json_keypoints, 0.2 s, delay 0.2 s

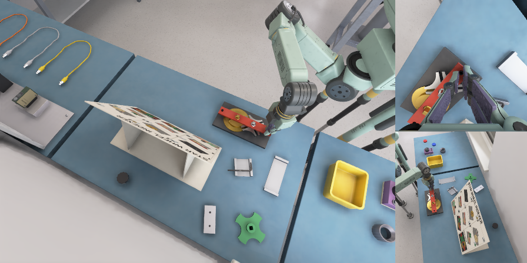R 528 177 60, -1 0 -100, -25 97 0, 8. Base. Camera 823 507 776, -1 -40 -92, -100 -2 2
{"arm": {"points": [528.4, 176.4, 180.0, 531.2, 162.9, 60.0, 524.2, 190.2, 60.1]}, "base": [0.0, 0.0, 0.000]}

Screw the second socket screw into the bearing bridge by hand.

{"arm": {"points": [529.0, 174.2, 179.5, 527.8, 160.6, 59.5, 529.7, 186.9, 59.5]}}
